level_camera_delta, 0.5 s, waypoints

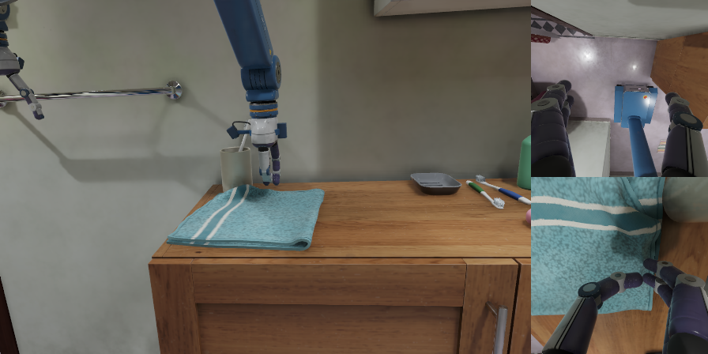R -5 221 798, 1 100 2, 18 -2 98, 4, tips 0 19 127, 12 41 147, -12 41 146. L -595 47 874, 0 100 0, 100 0 -10, 126, tips 0 75 145, 12 -74 147, -12 -74 147. Camera 267, -1 25 97, 100 5 0

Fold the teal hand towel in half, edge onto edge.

R577497403498503501501t500500500i500500500m500500500 L500500500500500500500
